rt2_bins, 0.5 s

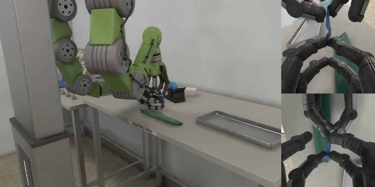R 429 -6 1008, 16 3 -99, 99 0 16, 22, tips 18 -31 147, 18 6 139, -18 9 147, -18 -8 147. L 448 7 949, 6 -98 -18, -93 1 -37, 0, tips 18 7 148, 18 -7 148, -18 -5 148, -18 6 147. Base. Camera -327 -847 1321, 59 76 -27, 78 -62 -4

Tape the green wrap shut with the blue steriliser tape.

0 127 129 122 136 128 130 234 128 128 128 128 121 123 128 128 128 128 128 128 138 130 127 139 90 115 254 128 128 128 128 128 128 128 128 128 128 128 128 128 128 128
